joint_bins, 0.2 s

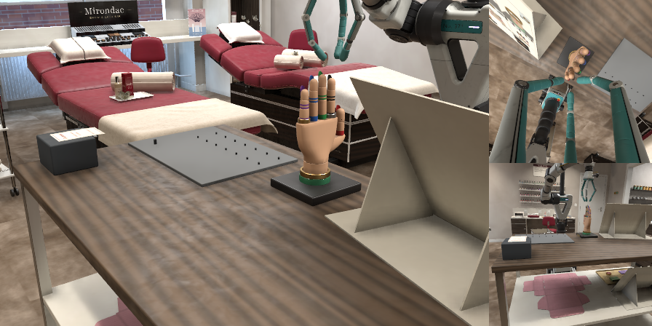R joints 124 4 -105 43 -62 103 -48, 644 44 1144, 0 1 -100, -6 -100 -1, 31, tips 0 -22 199, 19 11 199, -19 11 199. Torso joints 279. Base. Camera 1451 761 1285, -59 -74 -33, -78 63 -2

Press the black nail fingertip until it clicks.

128 128 128 128 128 128 128 23 128 165 128 122 127 135 136 123 135 128 128 128 128
